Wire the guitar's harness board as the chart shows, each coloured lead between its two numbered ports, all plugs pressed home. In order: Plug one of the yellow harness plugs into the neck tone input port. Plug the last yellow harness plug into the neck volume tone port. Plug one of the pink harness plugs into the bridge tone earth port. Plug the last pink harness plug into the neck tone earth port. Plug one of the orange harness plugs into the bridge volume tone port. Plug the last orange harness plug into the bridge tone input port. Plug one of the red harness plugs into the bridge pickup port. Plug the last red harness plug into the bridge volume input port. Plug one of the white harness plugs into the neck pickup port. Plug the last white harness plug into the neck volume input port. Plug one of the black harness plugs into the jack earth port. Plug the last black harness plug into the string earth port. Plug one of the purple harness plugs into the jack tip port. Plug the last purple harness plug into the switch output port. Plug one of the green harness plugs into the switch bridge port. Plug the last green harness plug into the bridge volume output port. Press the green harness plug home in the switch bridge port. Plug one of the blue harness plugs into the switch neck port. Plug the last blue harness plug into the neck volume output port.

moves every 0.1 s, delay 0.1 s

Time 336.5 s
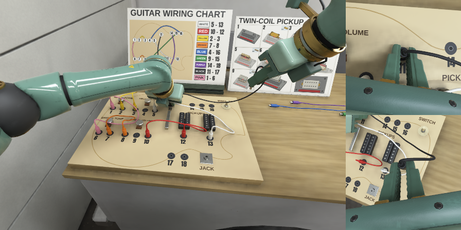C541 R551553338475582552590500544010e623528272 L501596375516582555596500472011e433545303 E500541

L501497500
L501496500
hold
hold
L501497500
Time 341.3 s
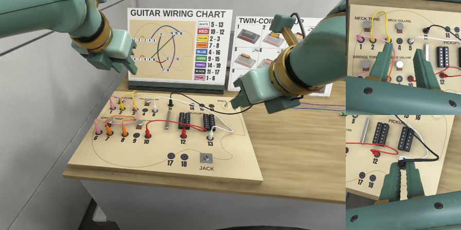C541 R537559323482580557595499531010e618526278 L473552352517579559596500472032e400522288 E500541

R476512489500504500500
R474513492500504500500
R472514495500504500500
R471515497500504500500
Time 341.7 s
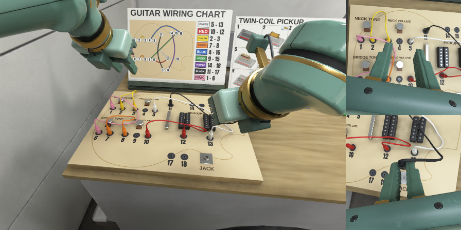C541 R527564318485579559597500524010e607524286 L473552352517579559596500472032e400522288 E500541

R472515497500504500500
R473514497500504500500
R473514497500504500500
R473515497500504500500e465498512
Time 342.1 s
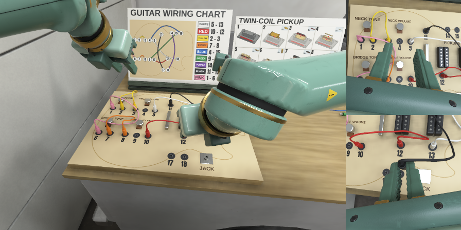C541 R515571318490579560598499518010e592523295 L473552352517579559596500472032e400522288 E500541

R475516498500504501500
R480517498500503501500e473498506
R485519498500502500500e477495503
R491520498e483497502
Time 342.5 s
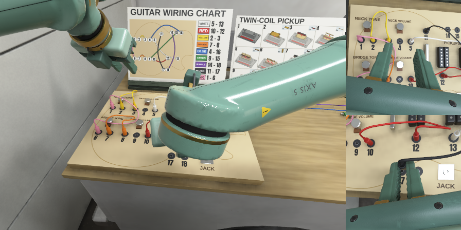C541 R504578316493579560599500512010e578522299 L473551352517579559596500472032e400521288 E500541

R495520498e489500501
R498519500
R499515500e495501501
R500512499
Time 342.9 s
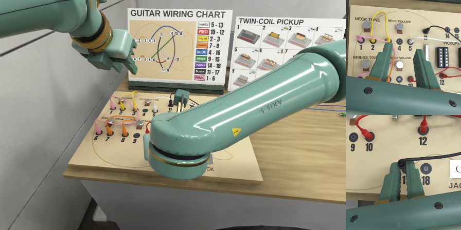C541 R501588317494579560599499511010e572523300 L473552353517579559596500472032e400522288 E500541

R500506500e496496499
R500502499
hold
hold
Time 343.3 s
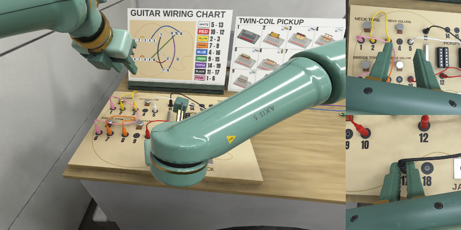C541 R501591317494579560599500511010e571522300 L473552353517579559596500472032e400522288 E500541

R500499501500501500500
R500499500
hold
hold
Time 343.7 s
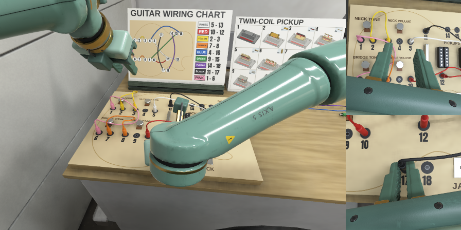C541 R501591317494580560599500510010e570522300 L473552353517579559596500472032e400522288 E500541

R501501500
R501502501
R501503501
R501503500
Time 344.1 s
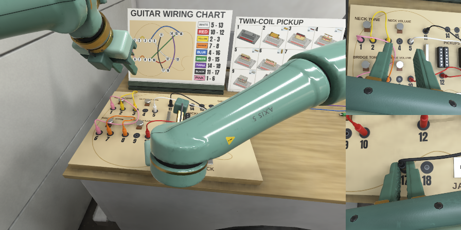C541 R501592317494579560599500510010e570522300 L473552353517579559596500472032e400522288 E500541

R500503499
R500502499
R500502500
R500502500
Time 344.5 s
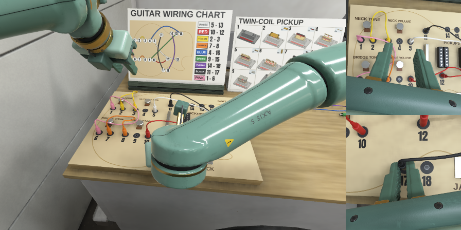C541 R501593317494579560599500510010e570523300 L473552353517579559596500472032e400522288 E500541

R500502499
R500502500
R500502500
hold
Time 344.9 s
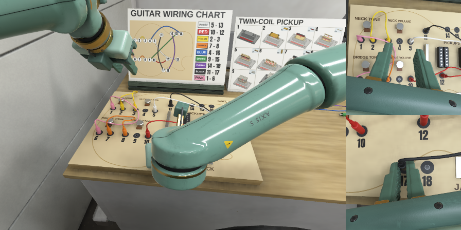C541 R501594317494579560599500510010e570524300 L473552353517579559596500472032e400522288 E500541

hold
R500502500
R500503500
R500504500
R500505500
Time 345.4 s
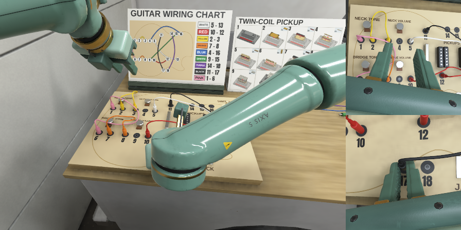C541 R501594318494579561599500510010e570524301 L473552353517579559596500472032e400522288 E500541

R500506500
R500507500e497499500
R500507500
R500506500e497497500
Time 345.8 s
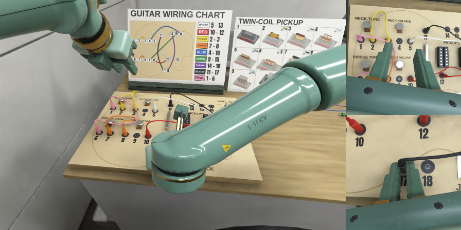C541 R501596317494579561599500510010e569524301 L473552353517579559596500472032e400522288 E500541

hold
hold
hold
hold
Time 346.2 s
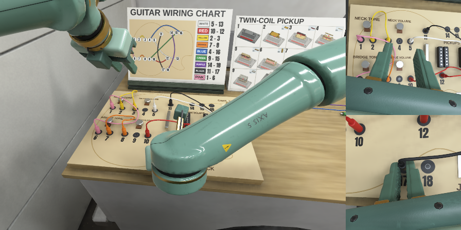C541 R501595317494579561600500510010e568521300 L473551352517579559596500472032e400522288 E500541

R500504500
R500502500
R500500500
R500499500
R500498500
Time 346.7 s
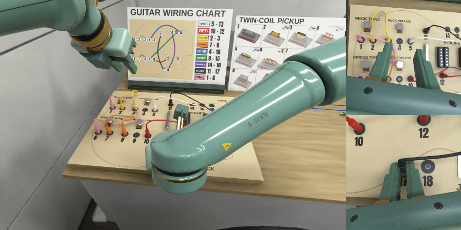C541 R501595317494579561599500510010e568521300 L473551352517579559596500472032e400521288 E500541

R500497500
hold
R500496499
hold
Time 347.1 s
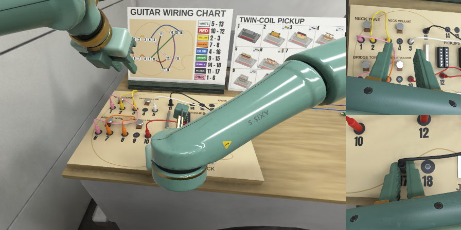C541 R501595317494580560599500510010e569521300 L473551352517579559596500472032e400521288 E500541

hold
R500499499
R500500499501500500514
R500500499501500500512
hold
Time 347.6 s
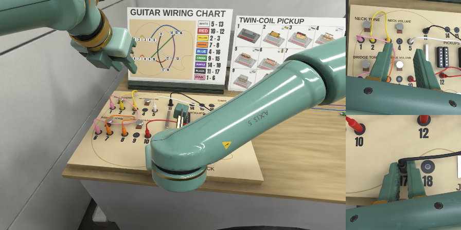C541 R501595317494579560599500510023e569521300 L473551352517579559596500472032e400521288 E500541

hold
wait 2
R501498498
R501496497
R500492494
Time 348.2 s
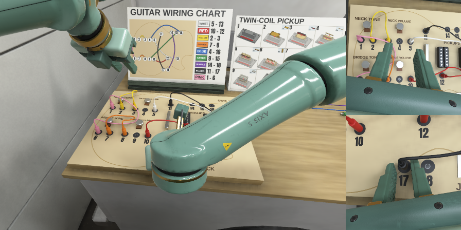C541 R501594317494579561599500510022e568521300 L473551352517579559596500472032e400521288 E500541

R501488491
R503485489
R505483490
R510480493
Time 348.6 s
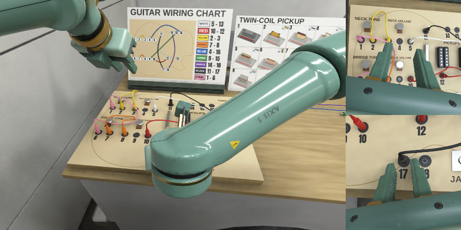C541 R502590313494579561599500510022e569517298 L473551352517579559596500472032e400522288 E500541

R516479497500499500500
R521478502
R526477506500499500500
R530477510500499500500
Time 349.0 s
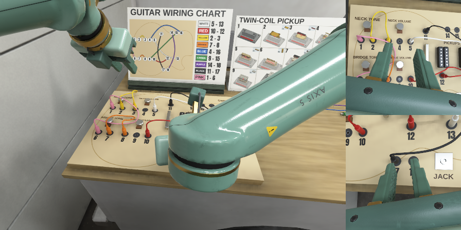C541 R508581312493579561599500511022e578511295 L473551352517579559596500472032e400522288 E500541

R532477512
R532477513500499500500
R532477512500499500504
R533477512501499500500
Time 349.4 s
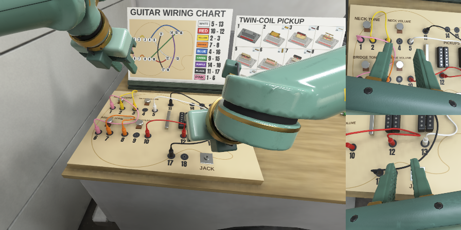C541 R522571317492579561599500513022e596508287 L473551352517579559596500472032e400522288 E500541

R533476513
R532477512500499500497
R529479512
R525482510
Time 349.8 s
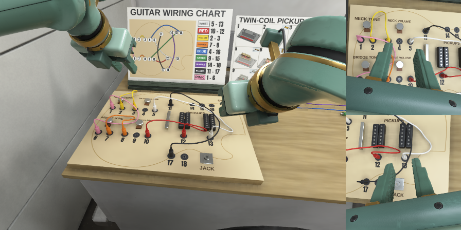C541 R536561322490579561599501515023e612509276 L473551352517579559596500472032e400522288 E500541

R520485508
R514489506
R509493504
R504497501500499499504
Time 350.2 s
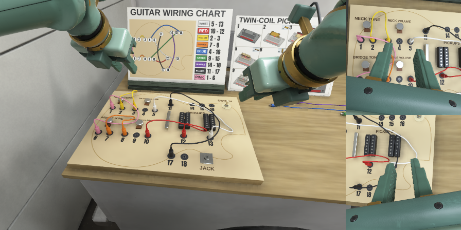C541 R545555326490579561599501515023e619510269 L473551352517579559596500472032e400522288 E500541

R501499500
R500499500501500500500
R500499500501501500497
R500500499500500500500
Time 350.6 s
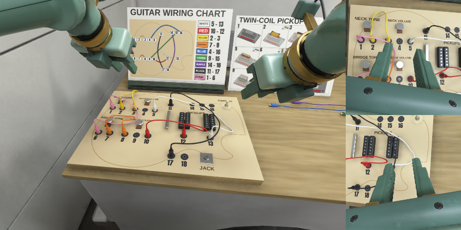C541 R546554327490579561599500516027e619510268 L473551352517579559596500472032e400522288 E500541

hold
hold
hold
B500499500
B500494502
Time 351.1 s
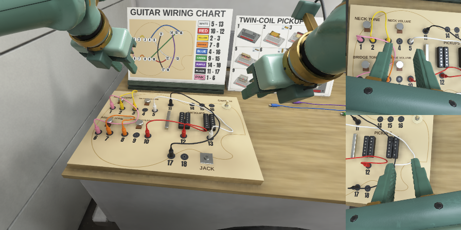C541 R546554327490579561599500516024e619510268 L473551352517579559596500472032e400521288 E500541

B500487503
B501480505
B501473507
B501467508
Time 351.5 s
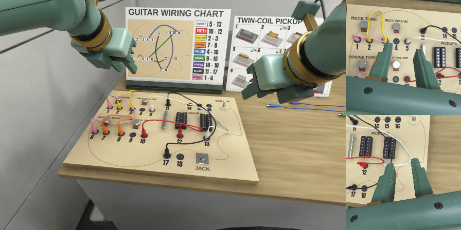C541 R546554327490579561599500516024e620510268 L473551352517579559596500472032e400522288 E500541

B501461510
B501456511
B501451512
B502446513
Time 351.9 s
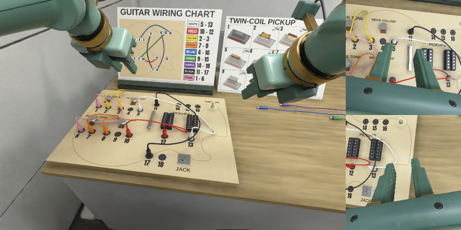C541 R546554327490579561599500516024e619510268 L473551352517579559596500472032e400522288 E500541

B502442515
B502440515
B502438515
B502436516
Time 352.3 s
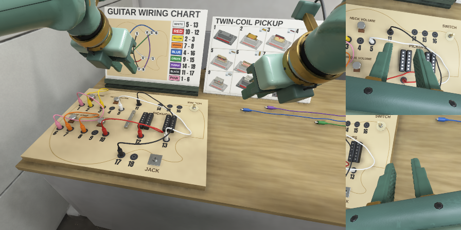C541 R546554327490579561599500516024e619510268 L473551352517579559596500472032e400522288 E500541

B502436516
B503435516
B503437516
B502439515
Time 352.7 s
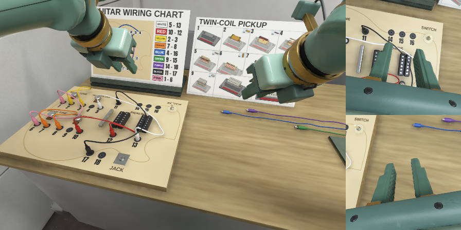C541 R546554327490579561599500516024e619510268 L473551352517579559596500472032e400522288 E500541

B501441515
B502445514
B502449513
B501454511
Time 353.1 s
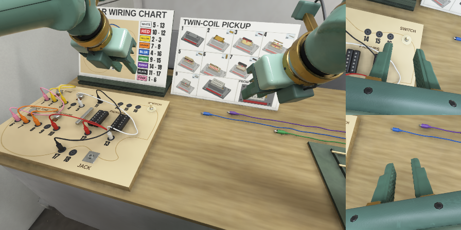C541 R546554327490579561599500516024e619510268 L473551352517579559596500472032e400522288 E500541

B501459510
B501465509
B501470508
B501477506
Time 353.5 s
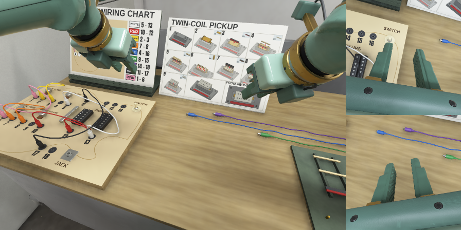C541 R546554327490579561599500516024e619510268 L473551352517579559596500472032e400521288 E500541

B500484504
B500491502
hold
hold
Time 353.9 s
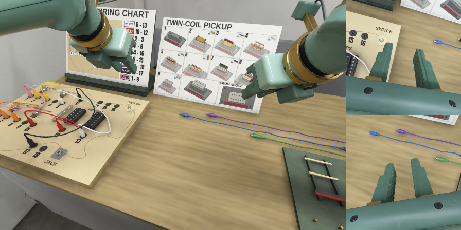C541 R546554327490579561599500516024e619510268 L473551352517579559596500472032e400521288 E500541

hold
hold
hold
hold
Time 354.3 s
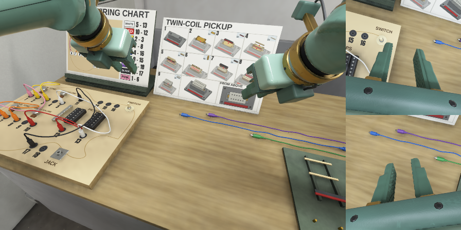C541 R546554327490579561599500516024e619510268 L473551352517579559596500472032e400521288 E500541

hold
E493497
E474487
E452476
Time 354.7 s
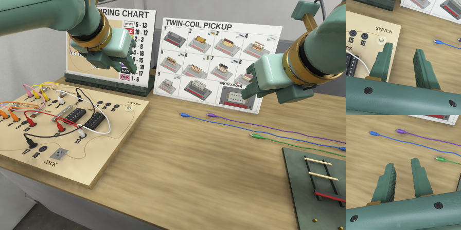C541 R545554327490579561599500517024e619510269 L472551352517579559596500473032e400522287 E500541

E443471
E455477
hold
hold
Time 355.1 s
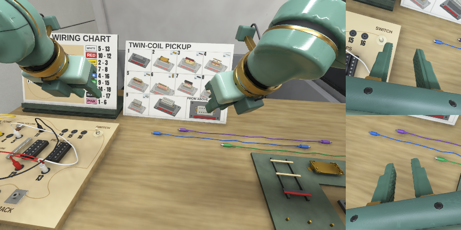C535 R524556333478579557593500536024e608513291 L448554343504579561600500493032e390524265 E488535

hold
hold
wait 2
R499499500499501501500
R498499501498502502500
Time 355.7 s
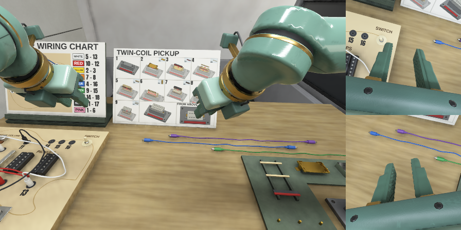C534 R520557333475579556592500540024e606513294 L444554340502579561600500497032e388524260 E486534

R496500502496503504500
R494500502494505507500
R493499503492507509500
R492499504491508510500
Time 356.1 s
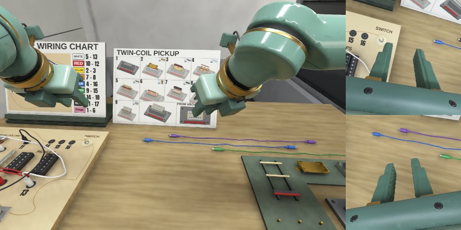C534 R519557334473580553593508535024e605514296 L444554340502579561600500497032e388524260 E486534

R490500505490509511500
R490500505490510511500
R490500505490510511500
R490500505489509511500
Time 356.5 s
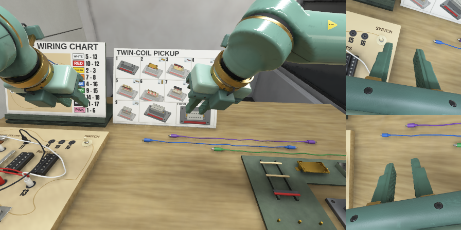C534 R515557337467583545594527519024e604517298 L444554340502579561600500497032e388524260 E486534

R491501506489509511500
R492502506489510510500
R492501506489510510500
R492502506490510510500
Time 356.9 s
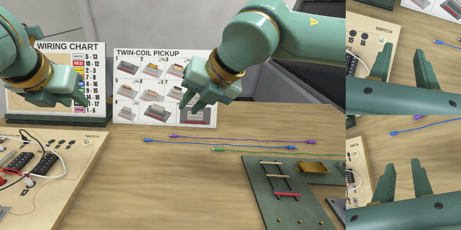C534 R511557339460584536590543500024e602521301 L444554340502579561600500497032e388524260 E486534

R493503507490511510500
R493504507489511510500
R493503507489511510500
R493504507489510510500
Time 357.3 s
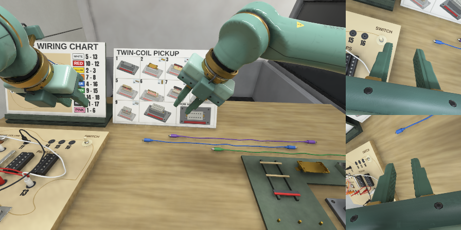C534 R507559342453583530581554477024e601525303 L444554340502579561600500497032e388524260 E486534

R493505507489510510500
R494506507489511509500
R495507507489511509500
R495507508489511509500
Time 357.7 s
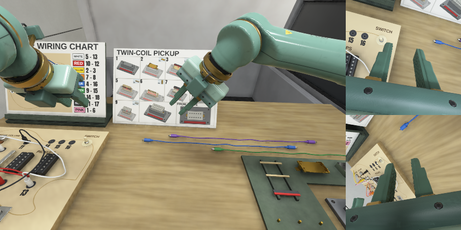C534 R505561346446580524567559456024e600529305 L444554340502579561600500497032e388524260 E486534

R495508509489511509500
R496509508488511508500
R496509508488511508500
R497510509489511509500
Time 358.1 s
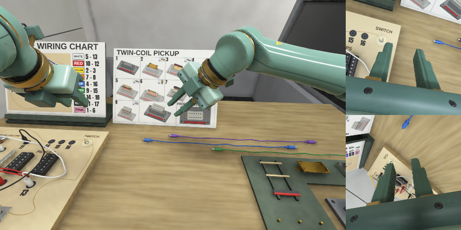C534 R502565350439577520551557435024e600535306 L444554340502579561600500497032e388524260 E486534

R498511509489512509500
R499511510489512508500
R499512509489511508500
R499514509488511508500
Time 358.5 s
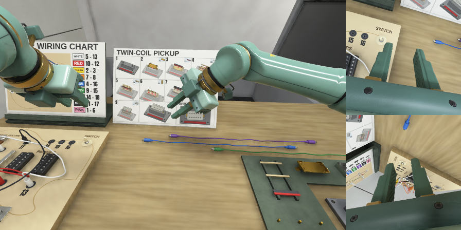C534 R501570354433572518531549419024e600540307 L444554340502579561600500497032e388524260 E486534

R500514510488512508500
R500514511489512507500
R501515511489511507500
R502516510488511508500e501511499
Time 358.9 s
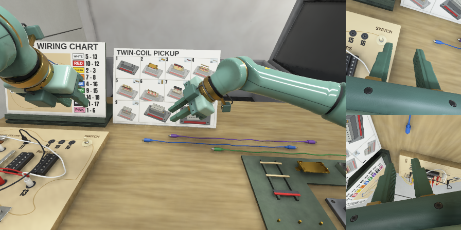C534 R501576359428567518511536407024e599546307 L444554340502579561600500497032e388524260 E486534

R503517511488512508500
R503517511489512507500
R502517510489511507500
R503517510489511507500
